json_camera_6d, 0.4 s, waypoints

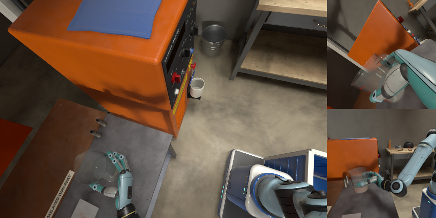R -239 235 595, -86 -34 38, 46 -84 28, 103, tips 17 -3 148, 24 119 150, 4 116 149, -15 114 145, -33 114 127. Camera 1581, -13 -38 -92
{"arm": {"position": [-0.239, 0.235, 0.595], "rotation": [-0.226, -0.414, -0.882, 0.457, -0.844, 0.279], "gripper": 0.103, "thumb": [0.017, -0.003, 0.148], "index": [0.024, 0.119, 0.150], "middle": [0.004, 0.116, 0.149], "ring": [-0.015, 0.114, 0.145], "little": [-0.033, 0.114, 0.127]}}

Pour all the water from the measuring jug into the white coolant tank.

{"arm": {"position": [-0.158, 0.185, 0.594], "rotation": [-0.230, -0.412, -0.882, 0.464, -0.843, 0.272], "gripper": 0.088, "thumb": [0.019, 0.028, 0.149], "index": [0.025, 0.108, 0.152], "middle": [0.005, 0.100, 0.148], "ring": [-0.015, 0.110, 0.145], "little": [-0.033, 0.114, 0.127]}}
